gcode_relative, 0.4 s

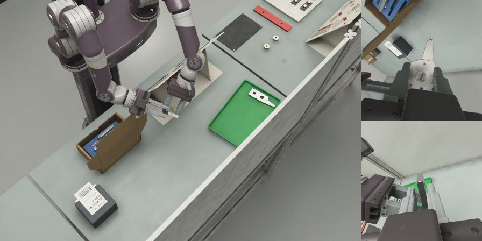R 492 -116 318, 78 53 -34, 34 -81 -47, 22. L 489 -79 276, 7 -62 -78, 78 52 -35, 41. Base. Camera 1023 -636 1578, -32 37 -87, 71 70 4

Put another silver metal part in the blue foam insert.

T1 G91 G1 X8.0 Y5.6 Z-3.7
T2 G91 G1 X0.0 Y0.0 Z0.0 A0.0 B0.0 C0.0 S30.4
